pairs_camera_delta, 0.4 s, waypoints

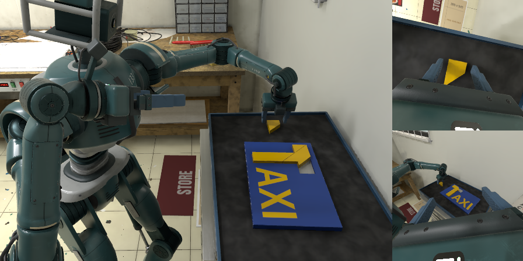R -69 -62 657, 78 -8 62, 63 15 -76, 110. L 285 -41 1260, 2 59 81, 100 0 -3, 67. Base. Camera 695, -1 -83 -55

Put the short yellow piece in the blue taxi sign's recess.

L: position x=-1 y=+4 z=+4
